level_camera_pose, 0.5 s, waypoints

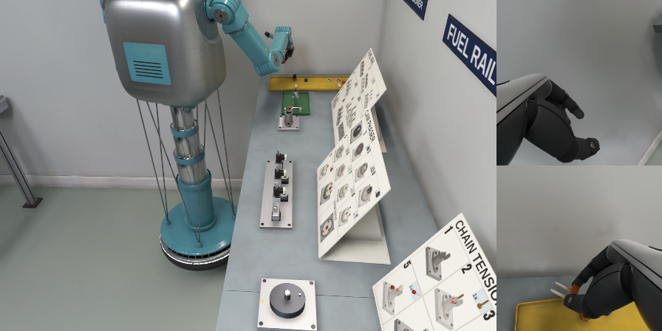R 143 722 1922, -25 94 24, 67 -1 74, 3, tips 15 36 124, 16 63 125, 6 44 69. L -347 680 1925, 0 100 1, -36 1 -93, 21, tips 15 -22 124, 15 -72 125, 6 -43 74. Base. Camera 1704, -3 58 81, 100 6 0
R536681730475594524567499574003t500500500i500500500m500500500 L413670731500600501464501407021t500500500i500500500m500500500 B500500500

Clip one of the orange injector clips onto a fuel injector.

R536674730475594523567500574000t501512496i502488496m500500495 Lm500500501
